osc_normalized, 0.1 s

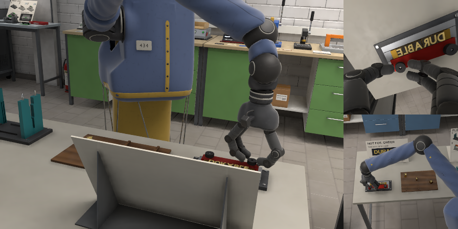R 852 128 920, 0 0 -100, -85 -53 0, 28, tips 0 -26 158, 15 24 160, -15 25 160. Base. Camera 1599 -323 1358, -90 26 -35, 26 97 4

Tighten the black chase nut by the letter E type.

[-0.001, 0.001, 0.002, -0.002, -0.005, 0.340, 0.63, 0.000, 0.000, 0.000, 0.000, 0.000, 0.000, 0.000, 0.000, 0.000, 0.000, 0.000, 0.000]
